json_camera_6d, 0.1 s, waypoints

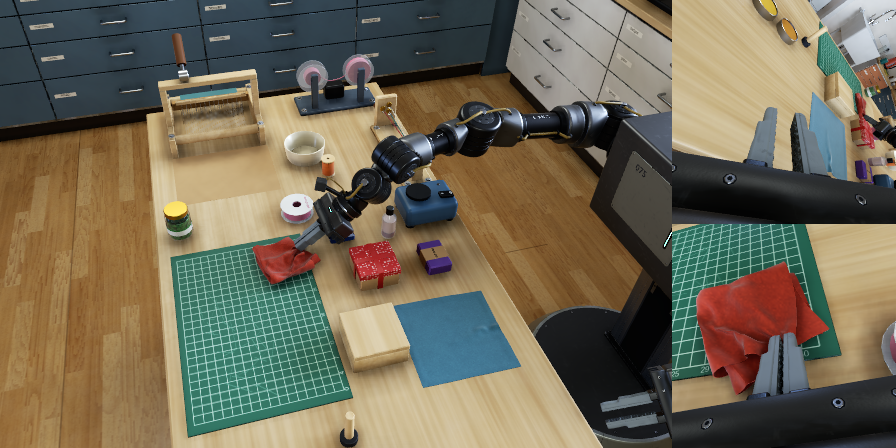R -79 44 1384, -76 61 24, -30 -65 70, 2. L 440 305 975, -90 29 32, -25 -95 16, 16. Camera 1816, 0 -73 -68
{"right": {"position": [-0.079, 0.044, 1.384], "rotation": [-0.585, -0.457, -0.670, -0.296, -0.649, 0.701], "gripper": 0.002}, "left": {"position": [0.440, 0.305, 0.975], "rotation": [-0.349, -0.068, -0.935, -0.251, -0.954, 0.163], "gripper": 0.016}}

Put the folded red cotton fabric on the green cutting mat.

{"right": {"position": [-0.088, 0.029, 1.372], "rotation": [-0.555, -0.464, -0.691, -0.325, -0.643, 0.693], "gripper": 0.005}, "left": {"position": [0.440, 0.304, 0.975], "rotation": [-0.352, -0.073, -0.933, -0.253, -0.952, 0.170], "gripper": 0.016}}
